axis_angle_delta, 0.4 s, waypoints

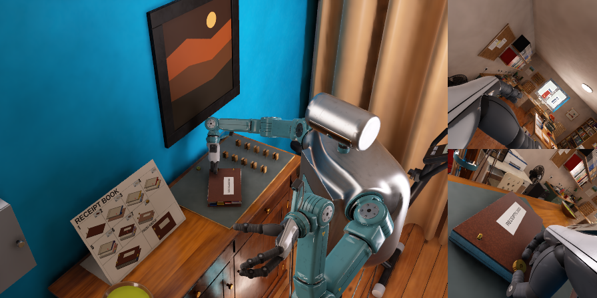R 345 -554 44, 0 0 -100, 31 95 0, 13, tips 17 27 106, 18 67 108, 7 44 74. L 466 408 611, 99 -11 0, -11 -99 0, 96, tips 15 12 123, 21 -106 124, 4 -106 125. Base. Camera 621 1024 1339, -16 -79 -59, -97 22 -3

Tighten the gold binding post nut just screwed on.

right position: -0.2 0.0 -0.3; rotation: -0.75 0.63 -0.20 0.1; gripper: 0.7; thumb: 0.1 0.5 0.0; index: 0.0 -0.5 0.0; middle: -0.1 0.0 0.0
left position: -0.1 0.0 0.0; rotation: 0.09 -0.75 -0.66 0.1
base: 0.0 0.0 0.0
